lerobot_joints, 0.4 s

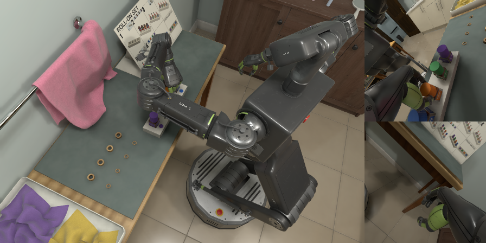R joints 33 91 -81 113 -120 9 -171, 317 -382 717, 0 0 -100, 87 49 0, 33, tips 15 23 124, 23 71 125, 6 71 125, -10 41 66, -21 39 60. L joints 90 18 -99 73 114 -112 -143, 439 120 891, 0 0 -100, 94 -34 0, 19, tips 16 -23 124, 15 -67 125, 7 -45 63, -10 -43 56, -22 -42 51. Torso joints 374. Base. Camera -45 611 1836, 31 -39 -87, -71 -70 6
{"right_j1.pos": 32.6, "right_j2.pos": 91.3, "right_j3.pos": -81.3, "right_j4.pos": 113.3, "right_j5.pos": -120.1, "right_j6.pos": 8.6, "right_j7.pos": -171.4, "right_grip.pos": 34, "right_thumb_x.pos": 15.1, "right_thumb_y.pos": 22.9, "right_thumb_z.pos": 124.4, "right_index_x.pos": 23.4, "right_index_y.pos": 70.7, "right_index_z.pos": 125.1, "right_middle_x.pos": 6.3, "right_middle_y.pos": 70.8, "right_middle_z.pos": 125.0, "right_ring_x.pos": -9.7, "right_ring_y.pos": 40.6, "right_ring_z.pos": 65.7, "right_little_x.pos": -21.3, "right_little_y.pos": 39.2, "right_little_z.pos": 59.6, "left_j1.pos": 90.0, "left_j2.pos": 17.7, "left_j3.pos": -98.9, "left_j4.pos": 72.6, "left_j5.pos": 114.5, "left_j6.pos": -111.9, "left_j7.pos": -142.6, "left_grip.pos": 19, "left_thumb_x.pos": 15.6, "left_thumb_y.pos": -22.5, "left_thumb_z.pos": 123.9, "left_index_x.pos": 14.9, "left_index_y.pos": -67.5, "left_index_z.pos": 125.5, "left_middle_x.pos": 6.6, "left_middle_y.pos": -44.8, "left_middle_z.pos": 62.7, "left_ring_x.pos": -9.9, "left_ring_y.pos": -43.1, "left_ring_z.pos": 55.6, "left_little_x.pos": -21.8, "left_little_y.pos": -41.8, "left_little_z.pos": 50.7, "t1.pos": 374.1, "forward.pos": 0.0, "left.pos": 0.0, "turn_left.pos": 0.0}

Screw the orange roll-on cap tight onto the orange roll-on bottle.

{"right_j1.pos": 32.5, "right_j2.pos": 91.2, "right_j3.pos": -81.5, "right_j4.pos": 113.1, "right_j5.pos": -120.6, "right_j6.pos": 8.6, "right_j7.pos": -171.0, "right_grip.pos": 34, "right_thumb_x.pos": 15.2, "right_thumb_y.pos": 22.7, "right_thumb_z.pos": 124.4, "right_index_x.pos": 23.6, "right_index_y.pos": 70.4, "right_index_z.pos": 125.0, "right_middle_x.pos": 6.3, "right_middle_y.pos": 71.1, "right_middle_z.pos": 125.8, "right_ring_x.pos": -9.7, "right_ring_y.pos": 40.6, "right_ring_z.pos": 65.5, "right_little_x.pos": -21.1, "right_little_y.pos": 38.6, "right_little_z.pos": 59.3, "left_j1.pos": 89.1, "left_j2.pos": 20.3, "left_j3.pos": -97.5, "left_j4.pos": 72.2, "left_j5.pos": 118.4, "left_j6.pos": -107.9, "left_j7.pos": -132.0, "left_grip.pos": 35, "left_thumb_x.pos": 15.7, "left_thumb_y.pos": -11.4, "left_thumb_z.pos": 124.0, "left_index_x.pos": 15.3, "left_index_y.pos": -82.1, "left_index_z.pos": 125.2, "left_middle_x.pos": 6.6, "left_middle_y.pos": -43.8, "left_middle_z.pos": 66.7, "left_ring_x.pos": -9.9, "left_ring_y.pos": -41.5, "left_ring_z.pos": 58.6, "left_little_x.pos": -21.8, "left_little_y.pos": -40.4, "left_little_z.pos": 53.2, "t1.pos": 375.0, "forward.pos": -0.1, "left.pos": 0.0, "turn_left.pos": 0.0}
